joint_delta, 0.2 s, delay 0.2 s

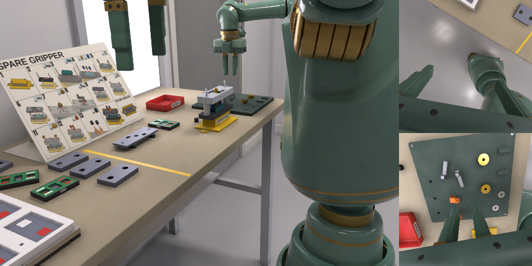R joints 112 94 -106 103 -124 104 -105, 378 -532 118, 0 1 -100, -99 14 0, 23. L joints 16 131 11 125 162 -96 62, 338 334 323, 0 0 -100, 0 -100 0, 110. Torso joints 285. Base. Camera 118 826 400, 26 -90 -35, -96 -26 -4

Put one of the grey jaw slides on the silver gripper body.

R442486462382563368407500 B500500500
